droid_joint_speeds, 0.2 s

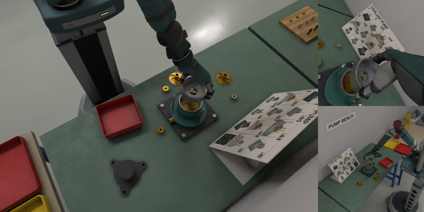R joints -27 37 111 -5 -3, 560 271 205, 2 -3 -100, 87 49 0, 92, tips 15 -8 123, 22 99 125, 4 99 125. Torso joints 810. Base. Camera 841 -34 837, -39 22 -89, 48 88 0

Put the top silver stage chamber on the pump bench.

[0.02, 0.01, -0.04, 0.03, 0.00, 0.20, 0.000, 0.000, 0.000, 0.000, 0.000, 0.000, 0.000, 0.000, 0.000, 0.000, 0.000, 0.000, 0.00]
